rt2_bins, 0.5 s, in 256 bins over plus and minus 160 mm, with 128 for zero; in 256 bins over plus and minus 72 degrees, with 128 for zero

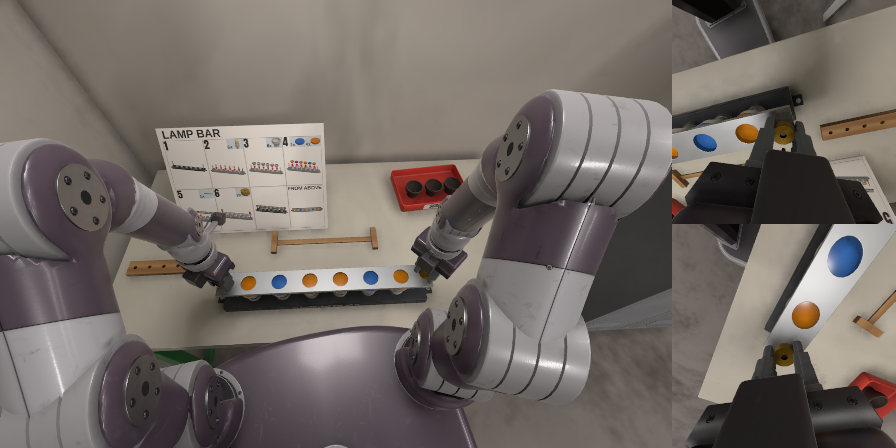R 257 -274 113, 1 0 -100, 84 54 0, 27. L 322 194 110, 0 0 -100, 55 84 0, 27. Base. Camera 10 -13 743, 55 -10 -83, -19 -98 0

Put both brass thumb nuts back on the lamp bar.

0 128 128 128 129 128 28 253 128 128 128 128 128 29 255 128 128 128
